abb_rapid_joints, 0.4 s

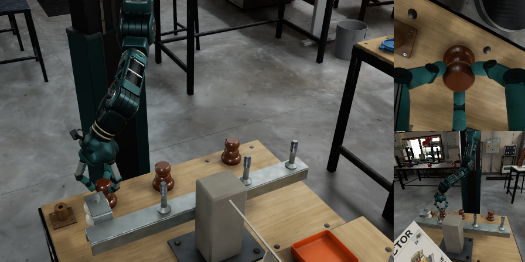R joints 52 13 64 -40 -63 -103, 272 -346 70, 0 0 -100, 42 91 0, 41, tips 0 -29 152, 24 14 152, -26 15 152. Torso joints 823. Base. Camera 1074 -874 878, -55 62 -56, 74 67 1
MoveAbsJ [51.8,13.1,63.9,-40.1,-63.0,-102.6], vmax, fine, tool0;
g_MoveTo 41.0;
Set_thumb [0.0,-29.2,152.1];
Set_index [24.0,13.9,151.8];
Set_middle [-25.6,14.8,151.9];
Set_torso [823.3];
Set_base [0.0,0.0,0.0];

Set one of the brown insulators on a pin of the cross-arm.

MoveAbsJ [51.8,11.5,70.9,-38.1,-65.9,-108.0], vmax, fine, tool0;
g_MoveTo 24.5;
Set_thumb [0.0,-7.8,142.2];
Set_index [-0.4,0.2,138.0];
Set_middle [-0.1,0.1,138.0];
Set_base [0.1,0.0,0.0];
